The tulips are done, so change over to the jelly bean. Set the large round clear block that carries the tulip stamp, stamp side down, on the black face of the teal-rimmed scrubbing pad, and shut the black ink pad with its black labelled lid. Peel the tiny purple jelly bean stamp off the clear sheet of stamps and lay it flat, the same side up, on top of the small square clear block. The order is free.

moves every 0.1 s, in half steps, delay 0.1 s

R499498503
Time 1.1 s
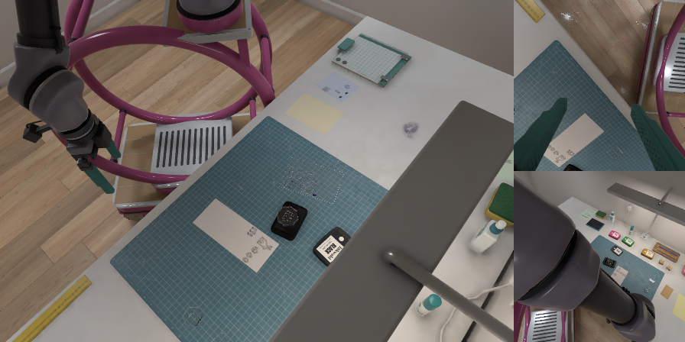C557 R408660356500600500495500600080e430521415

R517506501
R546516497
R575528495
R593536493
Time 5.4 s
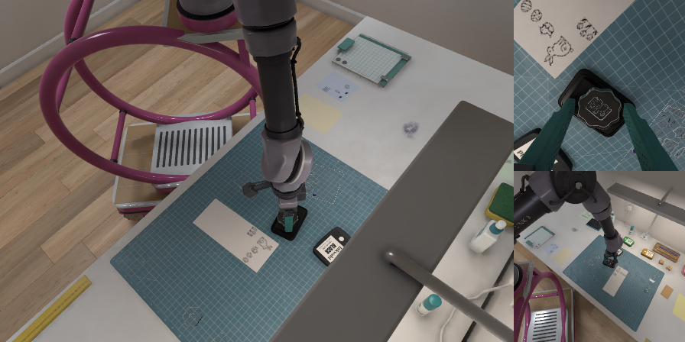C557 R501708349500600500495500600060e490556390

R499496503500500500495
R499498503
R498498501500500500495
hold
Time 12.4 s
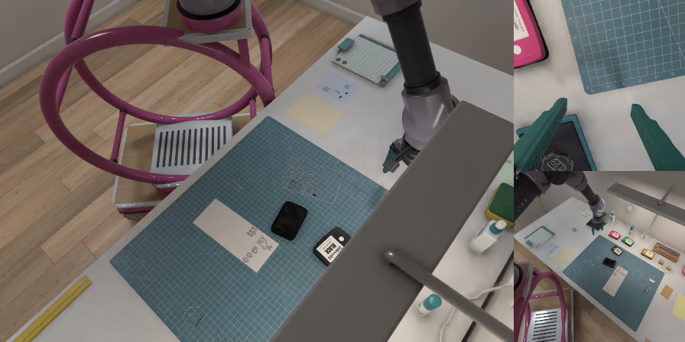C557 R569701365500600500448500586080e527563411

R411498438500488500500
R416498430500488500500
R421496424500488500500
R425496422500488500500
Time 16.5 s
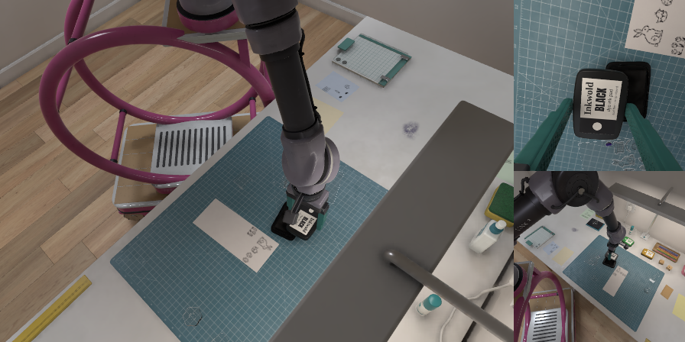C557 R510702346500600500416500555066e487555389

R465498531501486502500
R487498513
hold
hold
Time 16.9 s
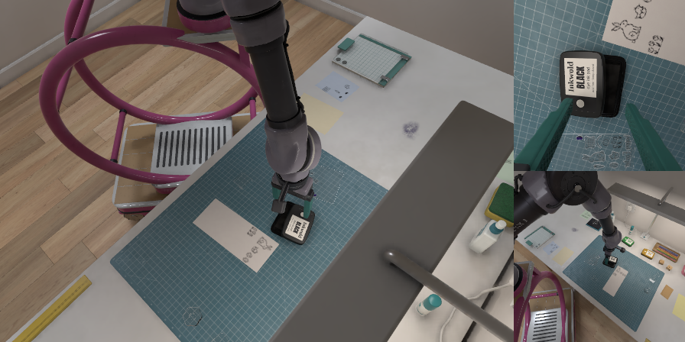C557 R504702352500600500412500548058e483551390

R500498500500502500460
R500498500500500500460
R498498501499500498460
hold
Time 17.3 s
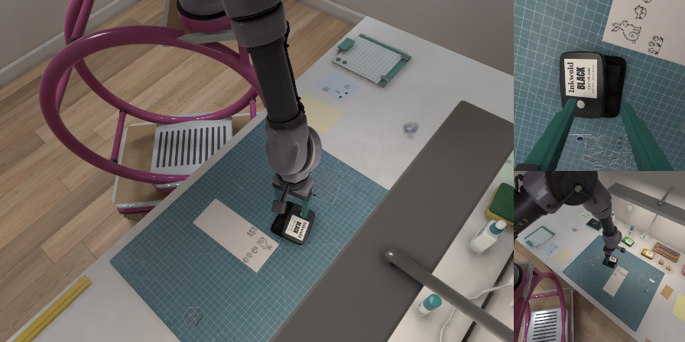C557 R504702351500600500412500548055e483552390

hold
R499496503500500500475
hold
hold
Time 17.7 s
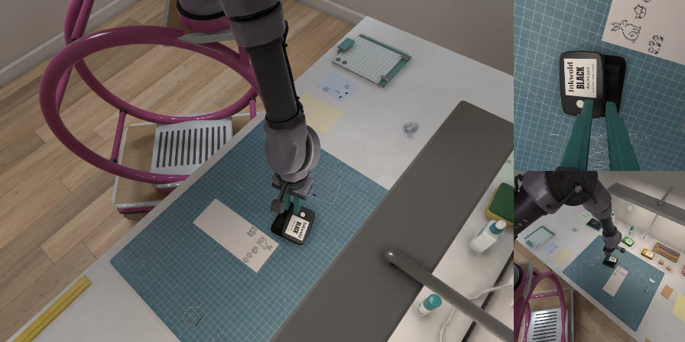C557 R504702352500600500412500548015e482551390

hold
R509496485509494511540
R519494467518490522540e551542494
R526494462522490527540e562556494
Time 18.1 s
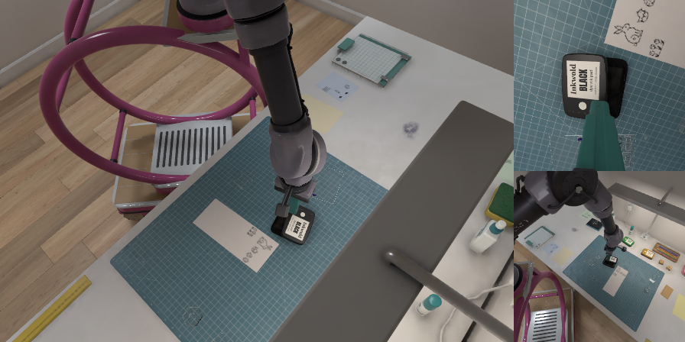C557 R506702349495600504411494546000e484553390

R522492467519490526540
R513494480511492517540
R503496493503498505540
R498496501500500500500
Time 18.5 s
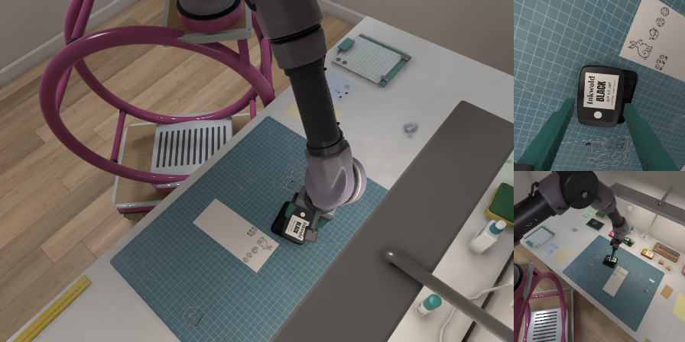C557 R509701343480597514411476538076e494563388

hold
hold
hold
R495512503499500503494
R492528505498500504500
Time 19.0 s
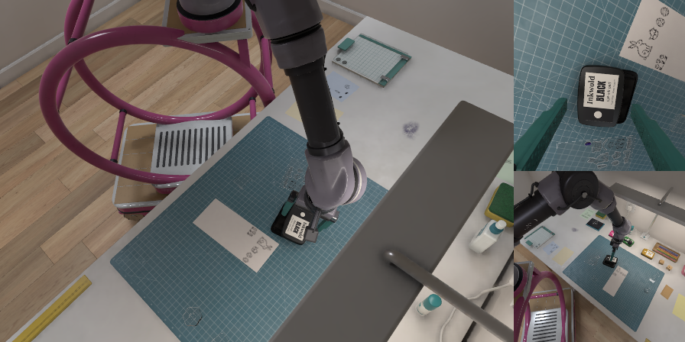C557 R510701343480597514411476538080e495563388

R492532505
R490526504499500503504
R493516504
R496510505
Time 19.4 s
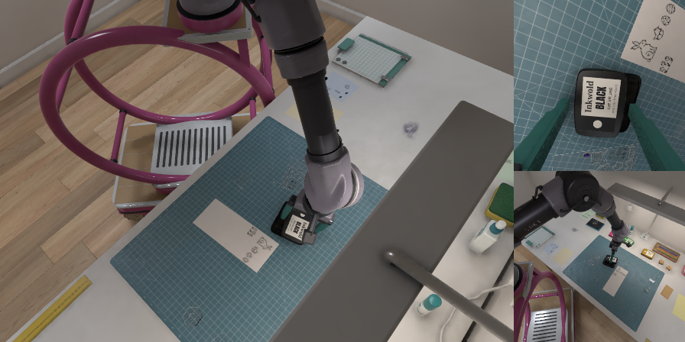C557 R508708344478596514412474539074e496568387

hold
hold
R498498501500498500460
R498498501500498500460
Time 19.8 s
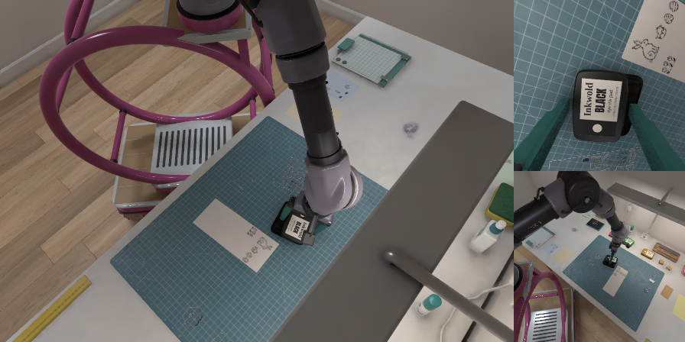C557 R508709344477596514412474539074e497569387

R498498501499500498490
R498498501499500498490
R498498501500500500490
hold
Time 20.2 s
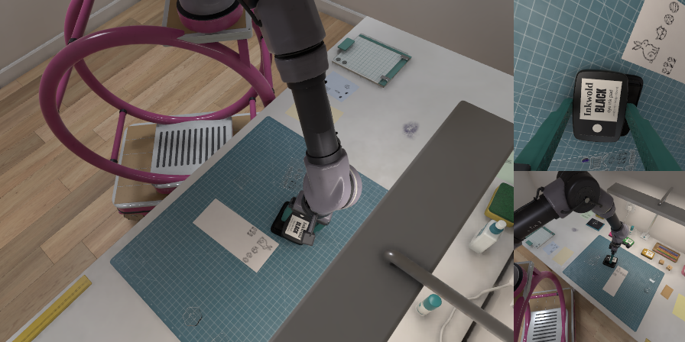C557 R508709344478597513411474538065e496569387

hold
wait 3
R497480507499502498500
R495464510496502493500
R492462517490506485500
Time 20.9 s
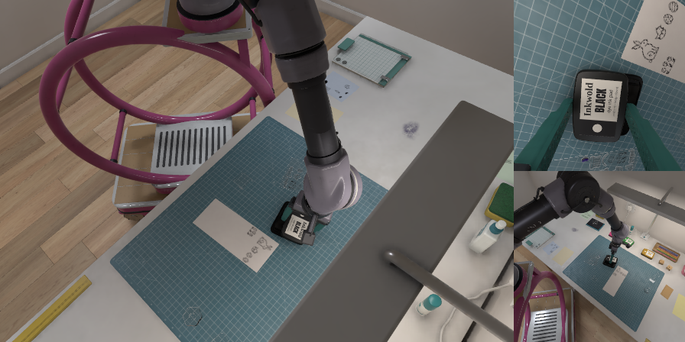C557 R507708345478597513412474539065e496567387

R487474525485510476500
R486484530483510473500
R483492530484510475500
R490496521489506483500
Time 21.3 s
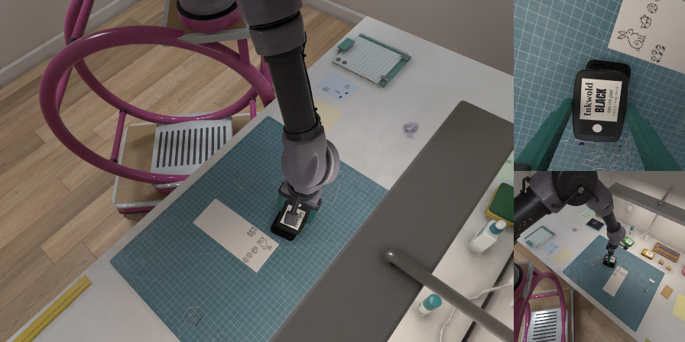C557 R505703349493600505411491545065e487555390

hold
hold
hold
hold
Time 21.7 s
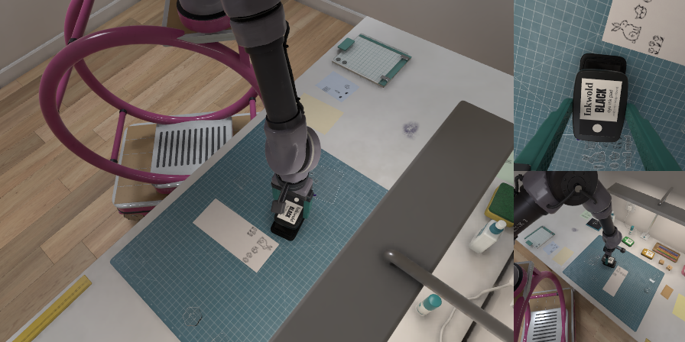C557 R504703351500600500412500548065e483552390

hold
R493506493500502500500
R488516484
R489522486500502500500
R495520492
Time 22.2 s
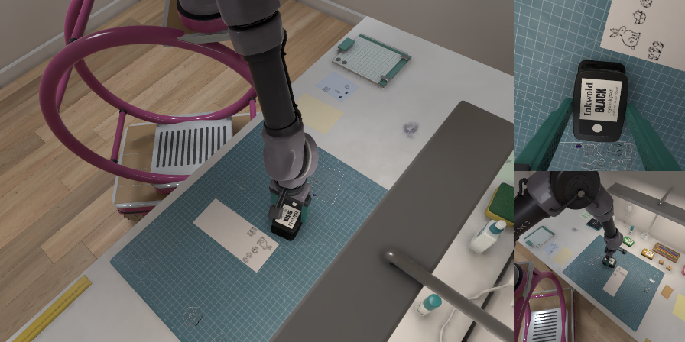C557 R503705349500600500413500549065e482554388

R497516499
R498512501
R498510501
R498510501
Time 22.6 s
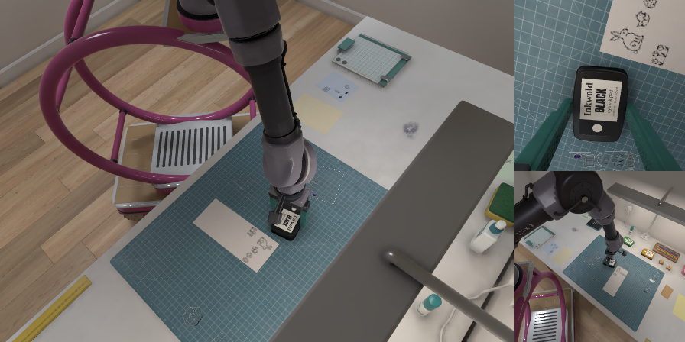C557 R502709348500600500413500549065e482557387

R498510501
R498514501
hold
hold
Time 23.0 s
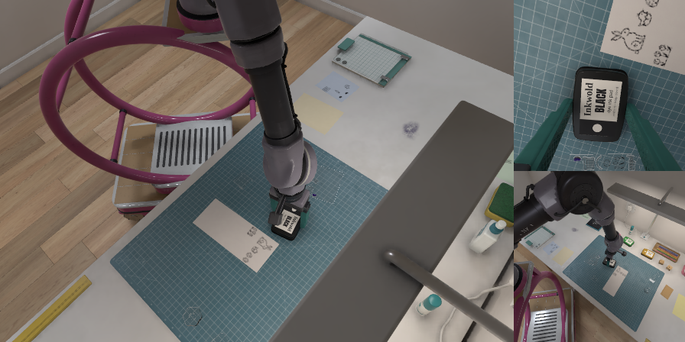C557 R502710348500600500413500549065e482558386

R498506501
R498500501
hold
hold
R499496503
hold
hold
R498498501
R498498501500500500515
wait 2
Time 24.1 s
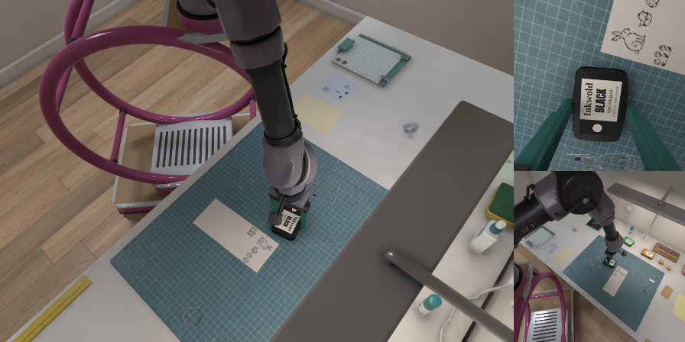C557 R503710348500600500413500549065e482558386

hold
hold
hold
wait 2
R504476507500512500500
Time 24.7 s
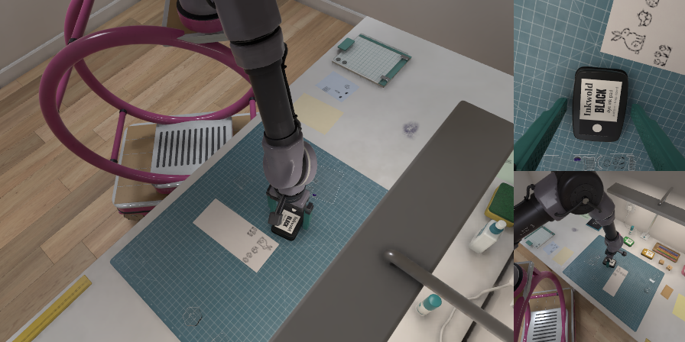C557 R502710348500600500413500549080e482558386

R510458515500524500480
R518460522499542498500
R523478528500560500470
R529490531500568500500
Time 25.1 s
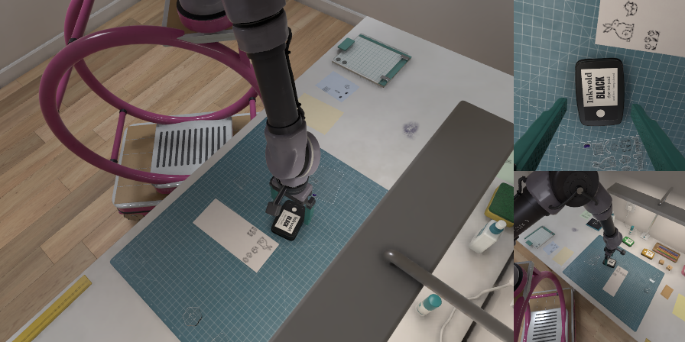C557 R504705350500600500420500559080e485553390

R529496531500570500460
R529498531500572500500
R530500533500570500490
R528502532500568500500
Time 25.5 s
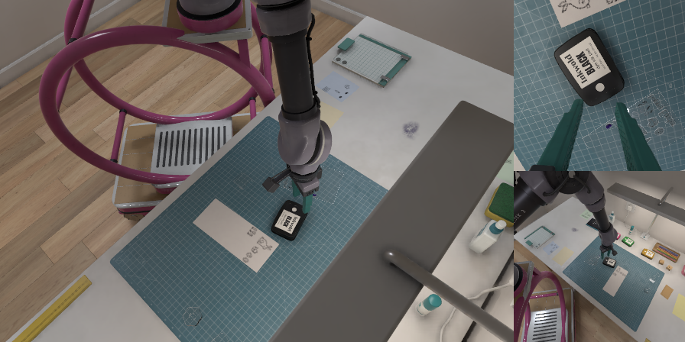C557 R510703356500600500459500591040e495551395

R528502532500570500490
R529504531500570500500
R528504530500564500500
R516502518500540500500
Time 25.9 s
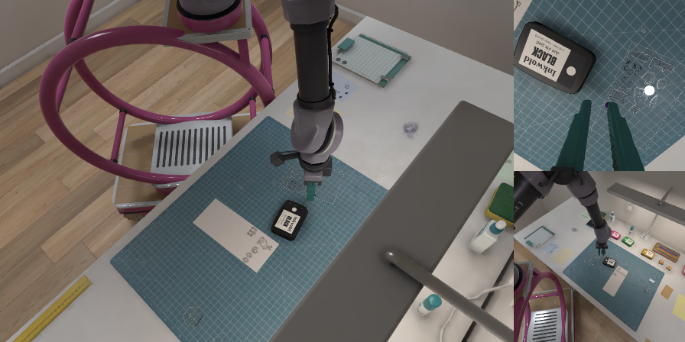C557 R517704364500600500516500599020e505551400

R505498508
R499496503500502500500
hold
R498500501500500500500
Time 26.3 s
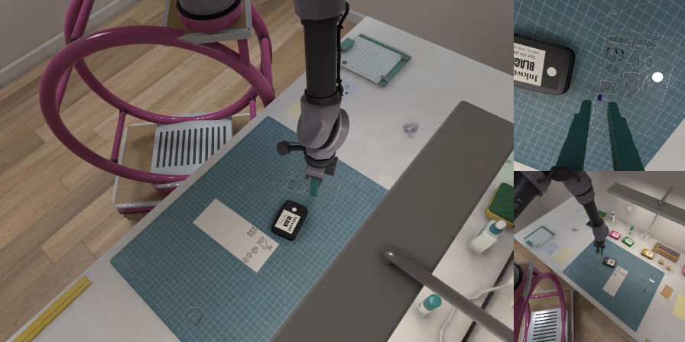C557 R520705366500600500533500594020e509551403

R498514501500504500500
R501528502500508500500
R501532502500508500500
R500526500500506500500
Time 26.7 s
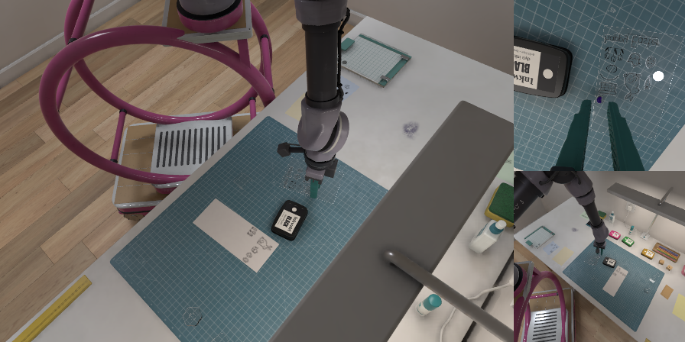C557 R520708366500600500536500593020e510554402

R498516501
R498506501
hold
hold
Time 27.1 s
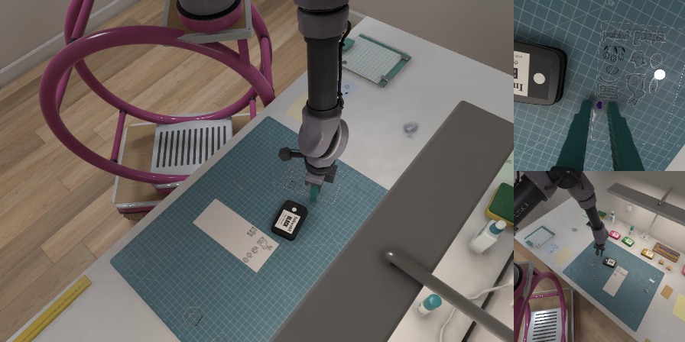C557 R520712366500600500539500592020e511558400

R499498503499500498496
hold
hold
hold
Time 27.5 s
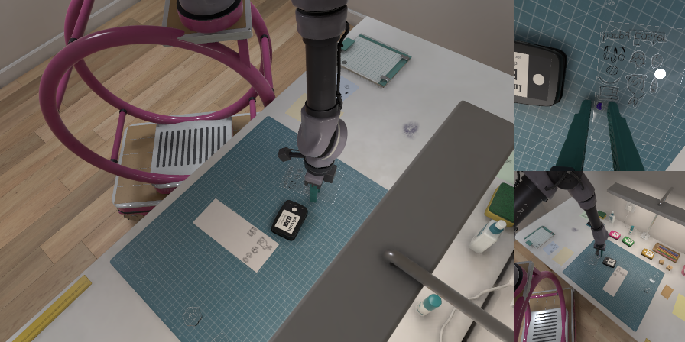C557 R520713366500600500539500592020e510558399

R498498501500500500496
hold
R498496501500500500497
hold
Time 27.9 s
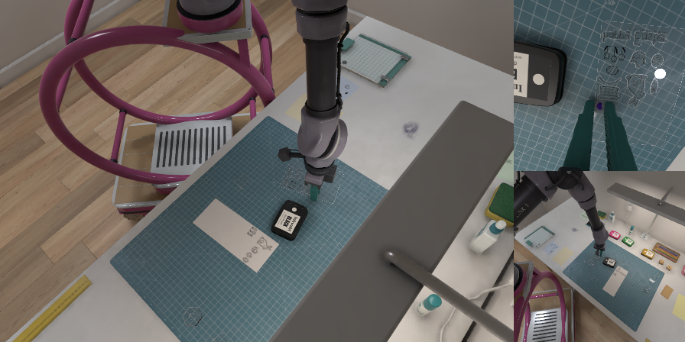C557 R520713366500600500539500592012e510558399

R499496503500500500497
R499498503
hold
hold
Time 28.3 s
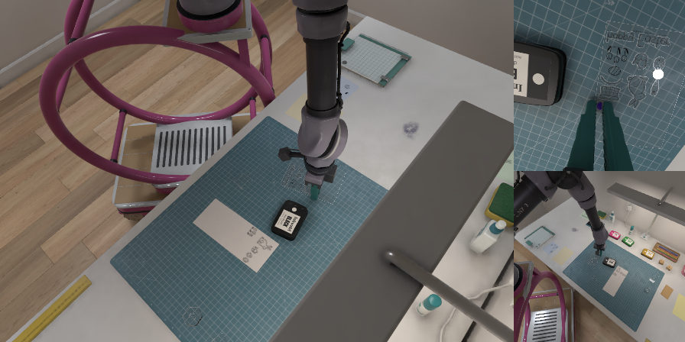C557 R520712366500600500539500592007e510558400

hold
R498494501
R498492501
R498488501
R498484501e506492510
R498472501e507482515
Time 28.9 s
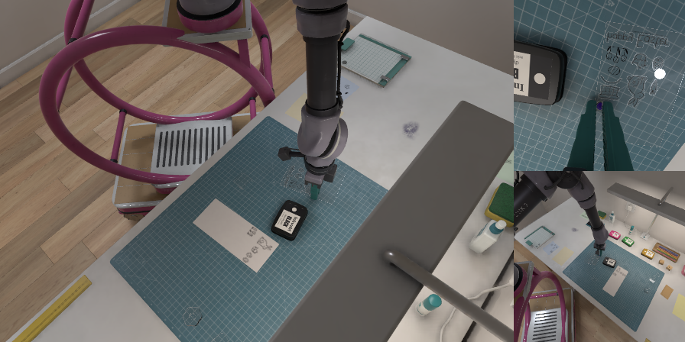C557 R520712366500600500539500592007e510557400

R499464503e501474516
R498472501
hold
hold
